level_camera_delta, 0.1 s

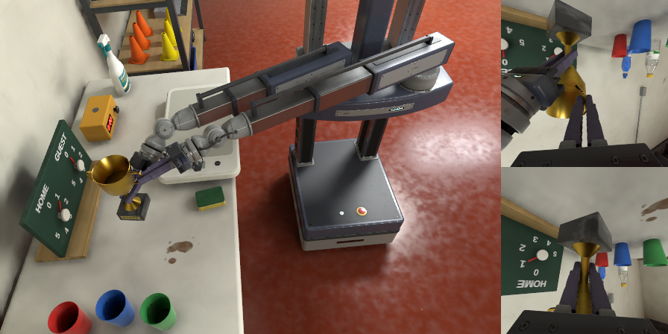R -433 858 577, -52 53 -67, 79 0 -61, 15. L -354 762 575, -86 13 -50, 52 13 -85, 5. Camera 1017, -5 78 62, 100 6 0

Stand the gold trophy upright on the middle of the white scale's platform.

R500498514499506500485 L499500510499506500495
